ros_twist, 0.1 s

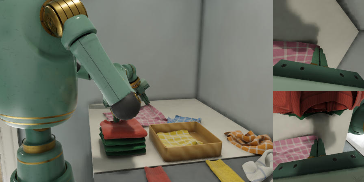R 302 -106 843, 2 9 -100, -96 26 1, 2. L 589 40 843, 53 -14 -84, 81 -23 55, 2. Base. Camera -233 -977 1222, 58 78 -24, 81 -59 1

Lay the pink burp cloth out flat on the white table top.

right_twist: {linear: {x: -0.010, y: 0.017, z: -0.078}, angular: {x: -0.11, y: -0.05, z: 0.01}}
right_gripper: {position: 0.000}
left_twist: {linear: {x: 0.008, y: 0.020, z: -0.085}, angular: {x: 0.00, y: 0.09, z: -0.01}}
left_gripper: {position: 0.000}
cmd_vel: {linear: {x: 0.000, y: 0.000}, angular: {z: 0.00}}
